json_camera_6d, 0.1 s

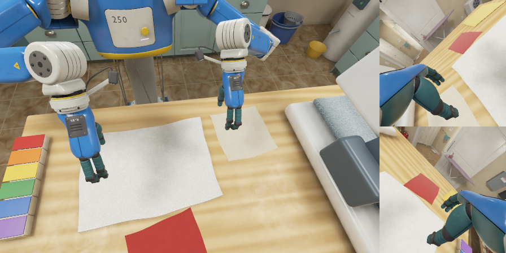R -210 72 468, -7 52 85, 23 84 -50, 74, tips 15 3 125, 21 92 126, 4 92 125. L 108 -39 606, -6 52 85, -23 -84 49, 74, tips 15 -3 125, 21 -92 126, 4 -92 125. Base. Camera 1532, 7 -52 -85
{"right": {"position": [-0.210, 0.072, 0.468], "rotation": [0.970, -0.164, 0.178, 0.232, 0.835, -0.498], "gripper": 0.074, "thumb": [0.015, 0.003, 0.125], "index": [0.021, 0.092, 0.126], "middle": [0.004, 0.092, 0.125]}, "left": {"position": [0.108, -0.039, 0.606], "rotation": [-0.971, 0.168, -0.172, -0.232, -0.839, 0.492], "gripper": 0.074, "thumb": [0.015, -0.003, 0.125], "index": [0.021, -0.092, 0.126], "middle": [0.004, -0.092, 0.125]}, "base": [0.000, 0.000, 0.000]}

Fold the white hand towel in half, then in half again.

{"right": {"position": [-0.231, 0.087, 0.494], "rotation": [0.971, -0.161, 0.178, 0.230, 0.834, -0.501], "gripper": 0.076, "thumb": [0.015, 0.001, 0.124], "index": [0.021, 0.093, 0.126], "middle": [0.004, 0.092, 0.125]}, "left": {"position": [0.065, -0.007, 0.602], "rotation": [-0.970, 0.168, -0.173, -0.234, -0.835, 0.498], "gripper": 0.076, "thumb": [0.015, -0.001, 0.124], "index": [0.021, -0.093, 0.126], "middle": [0.004, -0.092, 0.125]}, "base": [0.000, 0.000, 0.000]}
